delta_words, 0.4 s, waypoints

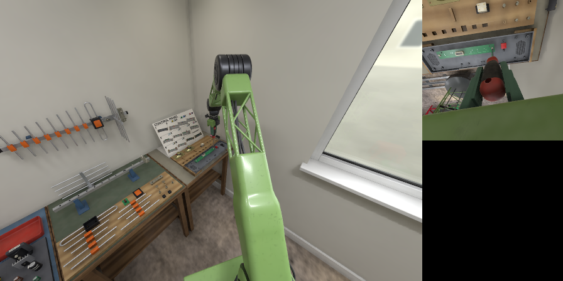R 20 590 963, 1 100 1, 55 -1 83, 32. Base. Camera 760, 0 56 83, 100 0 0

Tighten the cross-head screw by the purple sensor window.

R down 1 away 1 ccw 37 close 32
